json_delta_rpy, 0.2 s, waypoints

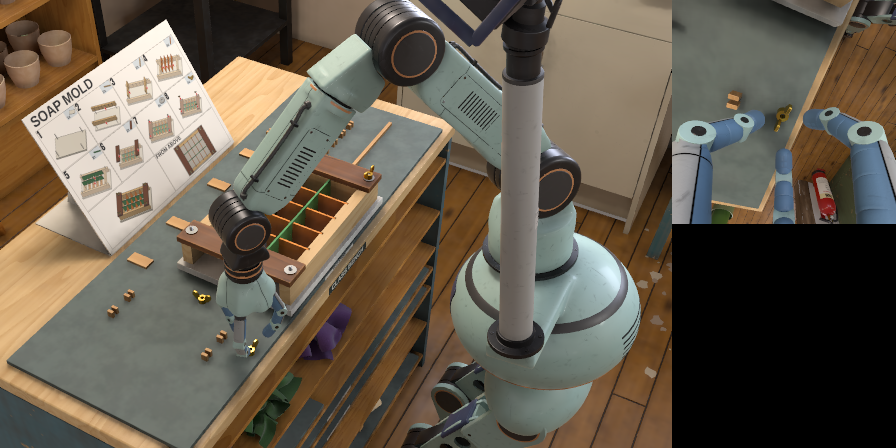R 299 382 58, 0 -1 -100, -98 20 0, 43, tips 0 -29 146, 26 14 147, -26 15 147. Base. Camera -287 1176 1168, 35 -66 -66, -88 -48 1

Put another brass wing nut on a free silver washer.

{"arm": {"position": {"x": 0.2, "y": -0.4, "z": -26.6}, "rotation": {"roll": 0.2, "pitch": 0.1, "yaw": -0.3}, "thumb": {"thumb_x": 0.0, "thumb_y": -1.2, "thumb_z": 0.0}, "index": {"index_x": -0.3, "index_y": -0.9, "index_z": -0.5}, "middle": {"middle_x": 0.1, "middle_y": 0.1, "middle_z": 0.1}}, "base": {"forward": 0.0, "left": -0.1, "turn_left": 0.0}}
